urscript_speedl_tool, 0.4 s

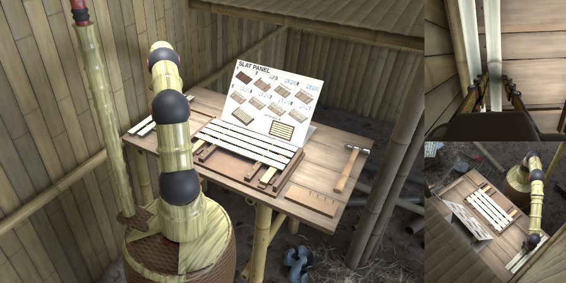R -237 897 1430, 0 100 -2, 84 -1 -54, 36. Base. Camera 1713, -1 61 80, 100 2 0

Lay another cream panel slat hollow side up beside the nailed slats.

speedl(in_tool([0.000, 0.001, 0.001, 0.02, 0.00, 0.00]), a=5)
rq_move(255)
set_base([0.000, 0.000, 0.000])
